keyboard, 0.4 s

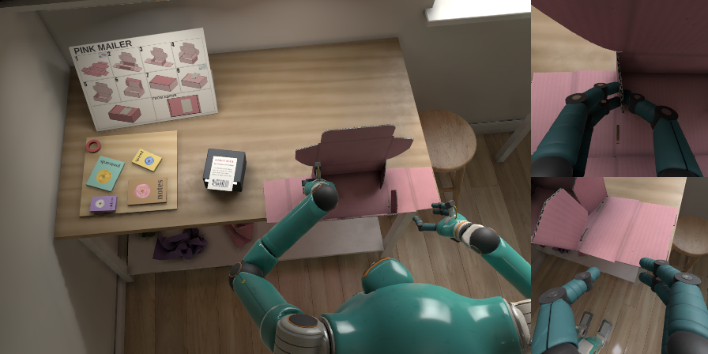R 454 1459 574, -38 70 60, 88 8 46, 55, tips 0 -37 145, 12 36 147, -12 36 147. L 118 1434 667, -3 83 55, 100 0 5, 0, tips 0 9 144, 12 -6 146, -12 -3 146. Base. Camera 2286, -2 90 44, 100 3 0

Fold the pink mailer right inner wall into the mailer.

R> d37 f18 s3 i13 e8 j1 z4 thumb 0 -2 0 index 0 1 0 middle 0 2 0
